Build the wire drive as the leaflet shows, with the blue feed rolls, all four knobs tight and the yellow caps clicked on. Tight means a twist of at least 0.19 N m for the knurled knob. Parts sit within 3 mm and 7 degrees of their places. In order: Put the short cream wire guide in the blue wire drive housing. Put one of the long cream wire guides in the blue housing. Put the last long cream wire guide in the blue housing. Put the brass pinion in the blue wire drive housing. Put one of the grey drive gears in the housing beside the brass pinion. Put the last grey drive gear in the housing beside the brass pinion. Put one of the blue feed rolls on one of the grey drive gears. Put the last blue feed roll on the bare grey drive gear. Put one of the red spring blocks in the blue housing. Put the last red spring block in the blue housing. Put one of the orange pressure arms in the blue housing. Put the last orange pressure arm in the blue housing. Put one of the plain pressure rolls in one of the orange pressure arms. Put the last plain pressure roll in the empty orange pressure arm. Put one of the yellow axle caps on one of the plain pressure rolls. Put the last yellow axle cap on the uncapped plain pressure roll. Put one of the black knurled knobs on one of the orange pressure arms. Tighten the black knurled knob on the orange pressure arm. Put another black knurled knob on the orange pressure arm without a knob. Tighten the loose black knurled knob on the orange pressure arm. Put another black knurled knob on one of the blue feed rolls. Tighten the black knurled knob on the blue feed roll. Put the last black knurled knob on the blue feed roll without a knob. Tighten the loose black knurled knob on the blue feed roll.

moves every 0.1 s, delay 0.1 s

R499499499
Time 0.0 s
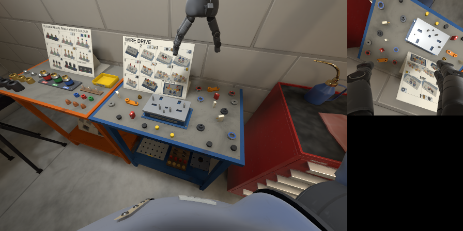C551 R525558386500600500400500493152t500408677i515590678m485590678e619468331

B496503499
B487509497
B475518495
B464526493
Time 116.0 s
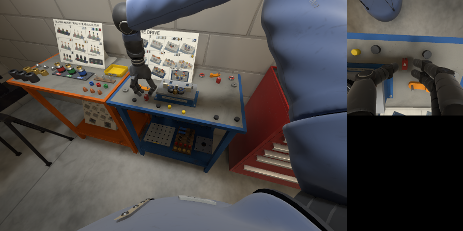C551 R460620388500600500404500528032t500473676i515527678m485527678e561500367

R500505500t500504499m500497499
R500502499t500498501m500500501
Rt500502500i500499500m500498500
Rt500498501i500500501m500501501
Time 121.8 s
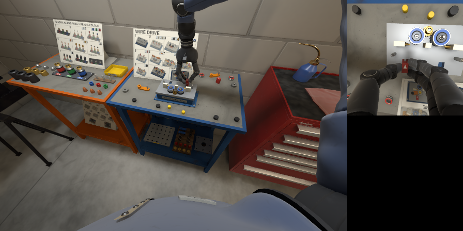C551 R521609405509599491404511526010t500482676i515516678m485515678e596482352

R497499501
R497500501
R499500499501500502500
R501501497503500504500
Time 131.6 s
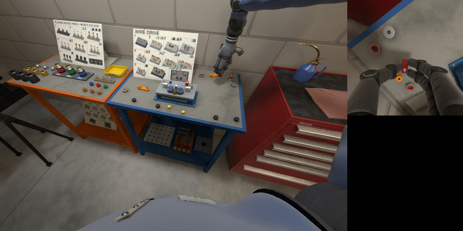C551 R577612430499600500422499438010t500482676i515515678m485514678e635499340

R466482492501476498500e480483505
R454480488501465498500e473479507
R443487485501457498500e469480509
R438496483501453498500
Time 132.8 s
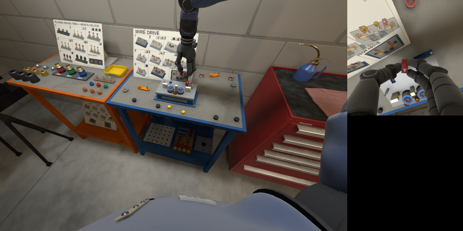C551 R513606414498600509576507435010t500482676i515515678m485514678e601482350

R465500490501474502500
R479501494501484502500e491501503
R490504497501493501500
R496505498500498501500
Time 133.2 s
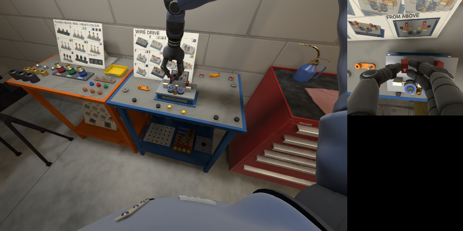C551 R499606411494599509595509469010t500482676i515515678m485514678e593481352

hold
hold
hold
hold
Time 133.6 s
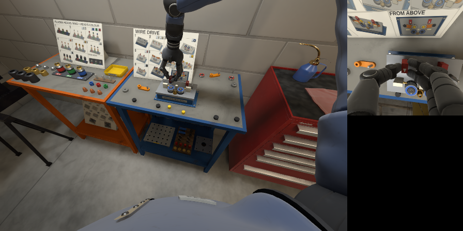C551 R497608410492599508596510473010t500482676i515515678m485514678e593481353

R499500499501500500500
R500501499
R500502499
R500501499
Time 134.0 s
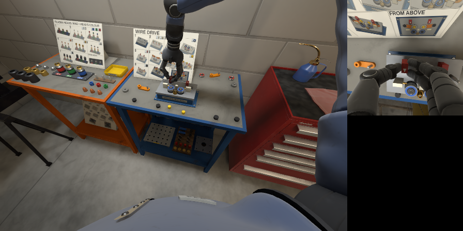C551 R497609410492599509596510473010t500482676i515515678m485514678e593482353

R500501498
R500499496
R500499496
R500499496
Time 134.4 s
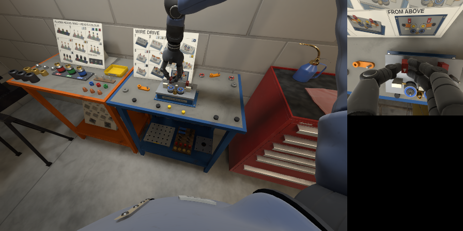C551 R497609410492599509596510473010t500482676i515515678m485514678e593482353

R499500499499500499500
R498501501497500497500
R496502502495500495500
R496503502494500494500
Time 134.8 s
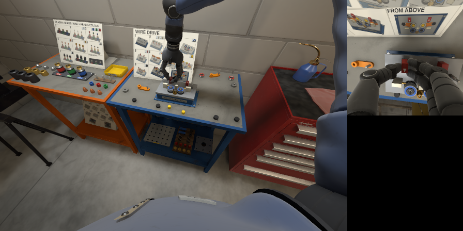C551 R497610410494600507596507473010t500482676i515515678m485514678e591482353

R497503501495500495500
R499502500497500496500
R499502500498500497500
R499502500498500498500
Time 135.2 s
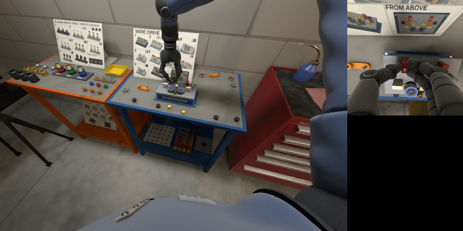C551 R497611411501600500596499473010t500482676i515515678m485514678e583482355

hold
R499500499
hold
hold
Rt500509496i500493497m500492497
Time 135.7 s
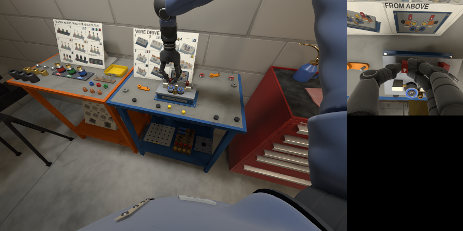C551 R497612411502600498596498473010t500482676i515515678m485514678e581483356

Rt500503499i500498499m500497499
Rt500499500i500501500m500501500
Rt500498500i500502500m500502500
Rt500497500i500503500m500503500
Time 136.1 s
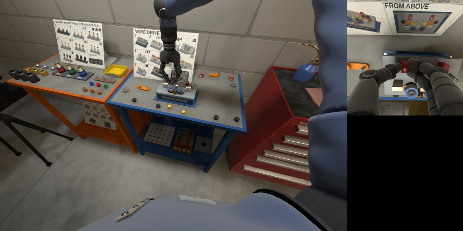C551 R497612411502600498596498473012t500481676i515516678m485515678e581483356

Rt500496500i500504500m500504500
Rt500493500i500508500m500509500
Rt500495500
hold
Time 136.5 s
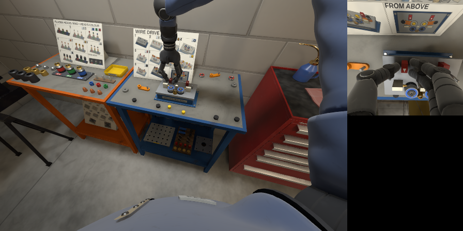C551 R497612411502600498596498473024t500474676i515522678m485522678e581483356

hold
Ri500501500
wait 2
R495494499500507500500t500491500i500509500m500509500
R490489500500517500500t500483500i500518500m500517500
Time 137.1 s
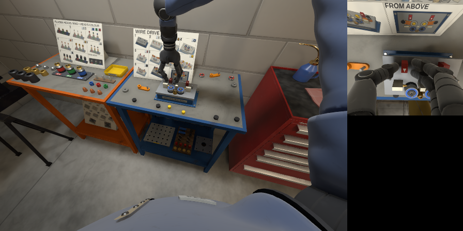C551 R497612411502600498596498473030t500473676i515525678m485525678e581483356

R484480500501530501500t500476500i500525500m500524500e495502502
R479475500501541501500t500480500i500521500m500521500
R476479500502547501500
R474489500502548501500
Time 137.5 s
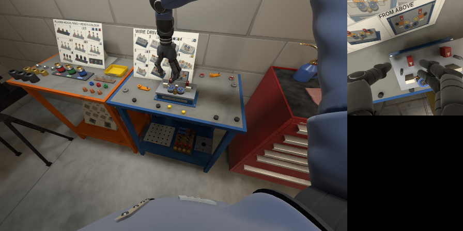C551 R491605411500600499577499437074t500451676i515548678m485547679e579483357

R474496500502548501500e487516511
R475498500502548501500e484515510
R475498499502548500500e482515510
R475498499502548500500e479516510
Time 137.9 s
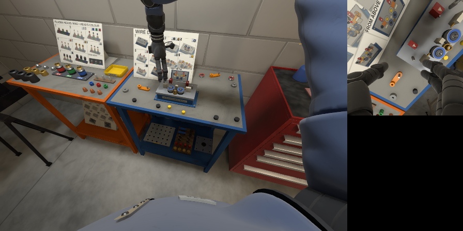C551 R480603412499600502517502402085t500446676i515553678m485553678e575488360

R474498501502549500500e475514509
R473499501502550499500
R473499501502549498500
R474499500502547498500e465513506
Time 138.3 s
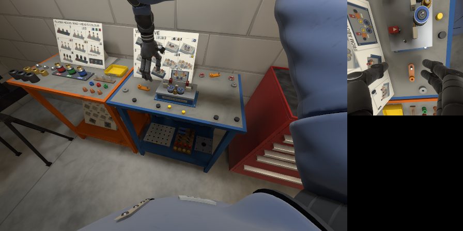C551 R470602413502600504448505415085t500445676i515553678m485553678e565494364

R475499499501546498500e461495497
R476499499501546498500e458486492
R475503499501546498500e456487491
R476514501501546498500e456493491
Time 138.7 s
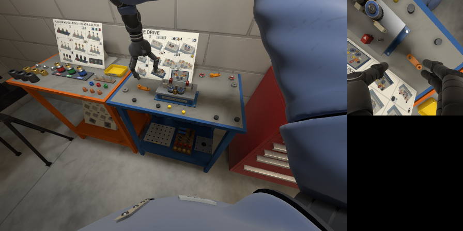C551 R460602413507600502406508468085t500445676i515553678m485553678e549493363

R480522502501541498500e461500494
R486526501500529499500e475513502
R491524500500517500500e488520507
R497518500501508500500
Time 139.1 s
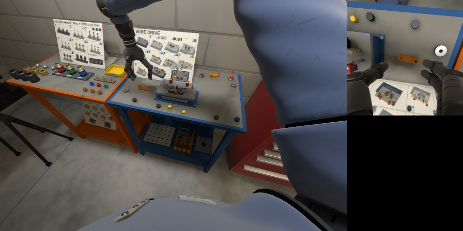C551 R452611414511599497404511524085t500445676i515553678m485553678e534492361

R498509499
hold
R499500498
hold
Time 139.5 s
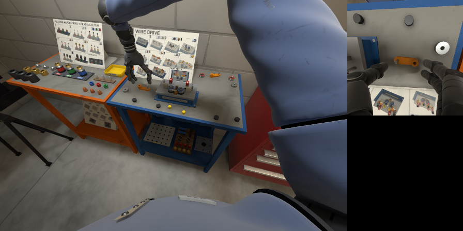C551 R451616414511599497406511531085t500445676i515553678m485553678e533496362

hold
hold
R500506499
R501513499
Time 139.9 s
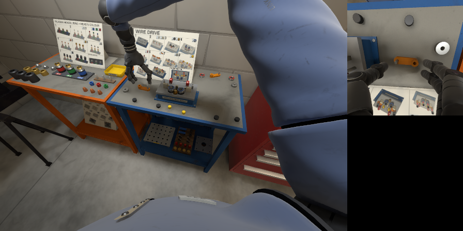C551 R451616414510599497406511531085t500445676i515553678m485553678e533496363

R502519499
R502519500500500501500
R502515499
R501508499500500500500
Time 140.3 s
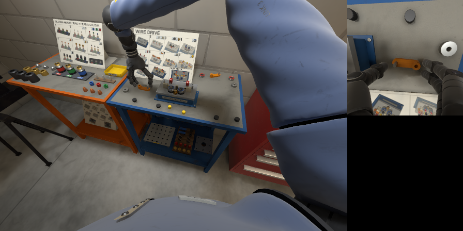C551 R452623414510599497405511531085t500445676i515553678m485553678e534501365

R499502498
R498501498
Rt500505500i500496500m500496500
Ri500495500m500495500
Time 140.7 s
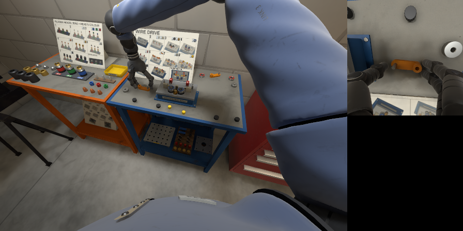C551 R452626414510599497405510531085t500445676i515553678m485553678e534503366

Rt500505500i500495500
Rt500505500i500495500m500495500
Rt500505500i500495500m500495500
Rt500505500i500495500m500495500
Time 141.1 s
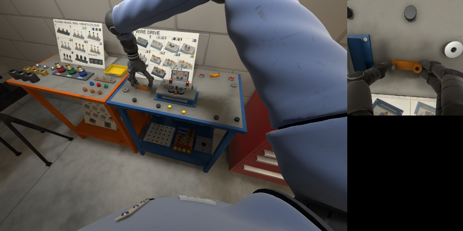C551 R452626414510599497405510531074t500451676i515548678m485548678e534503366

Rt500505500i500495500m500495500
Rt500501500i500495500m500495500
Rt500503500i500498500m500498500
Rt500509499i500494499m500494499
Rt500515497i500491498m500491498
Rt500516497i500489498m500489498
Rt500516497i500488498m500488498
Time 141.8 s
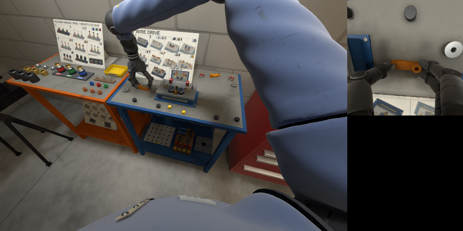C551 R452626414510599497405510531064t500456676i515543678m485543678e534503366

Rm500487498
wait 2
R499496499
R499493498
R498487498e496494497
R498483499e495492496
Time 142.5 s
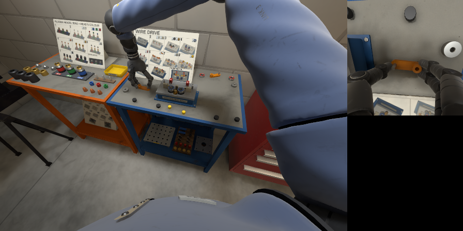C551 R452625414510599497405510531063t500457676i515543678m485543678e534502365

R498477499e496489495
R499475498e498489495
R500479499e498491496
R500486499
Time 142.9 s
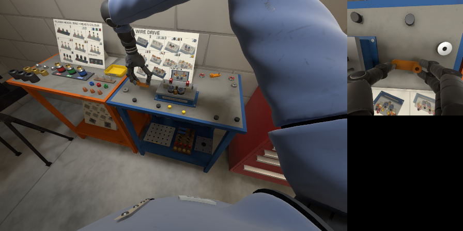C551 R451617413510599497405510531063t500457676i515543678m485543678e534497363

R499493499
hold
hold
hold
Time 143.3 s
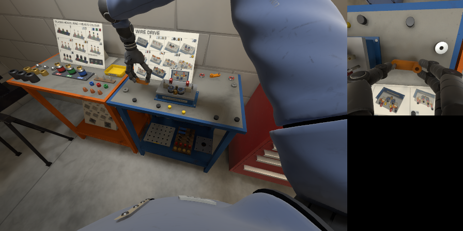C551 R451614414510599497405510531063t500457676i515543678m485543678e534495362

R505494497
R512489496500501500500
R524481494500502501500e523481495
R535474491500502501500e531469489
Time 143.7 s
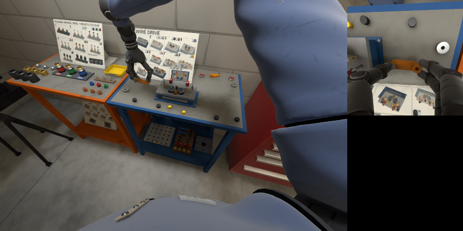C551 R454612413510599497406510531063t500457676i515543678m485543678e537493362

R545466488500503501500e543468488
R550465486500504501500e551475489
R551472486499504501500e553483491
R549481487499504500500e549489492
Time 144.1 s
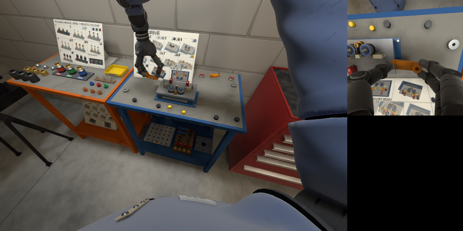C551 R469602409508600497407509535063t500457676i515543678m485543678e556480357

R541491489499503500500e541495494
R532499491499502500500e532501497
R521509493e521507501
R512514496500501499500e511509504
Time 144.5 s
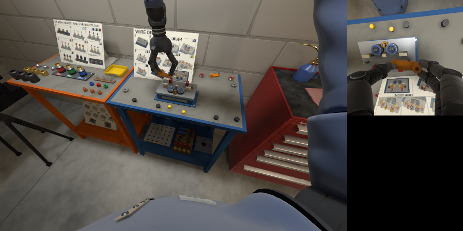C551 R489596404507600497408507539063t500457676i515543678m485543678e574476354

R504513498e503509505
R500508499e500507505
R499503499e500505503
Re500503502
